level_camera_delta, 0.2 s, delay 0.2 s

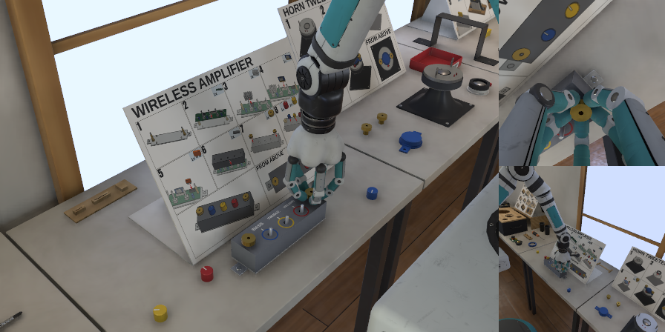R 122 645 816, 0 100 0, 67 0 -74, 19, tips 0 -18 146, 16 -5 146, 10 13 146, -11 14 146, -17 -6 146. Base. Camera 1505, 0 58 81, 100 0 0

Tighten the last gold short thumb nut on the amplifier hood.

R500499500500501500503t500498500i502499500m501502500r499502500l499500500 B500500500
